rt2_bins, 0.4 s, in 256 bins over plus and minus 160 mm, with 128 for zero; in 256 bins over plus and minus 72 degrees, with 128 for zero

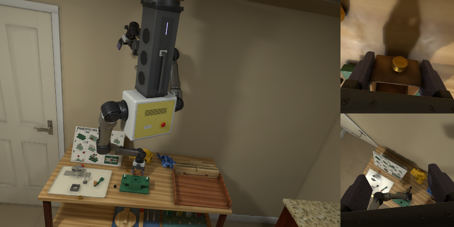R 450 -10 997, 58 5 -81, 14 -99 4, 94. L 146 -64 46, -14 10 -99, -59 -81 0, 71. Base. Camera -1155 710 1315, 72 -55 -42, -54 -82 16

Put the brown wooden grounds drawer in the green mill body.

0 128 128 128 128 128 128 0 127 132 128 128 128 133 90 128 128 128
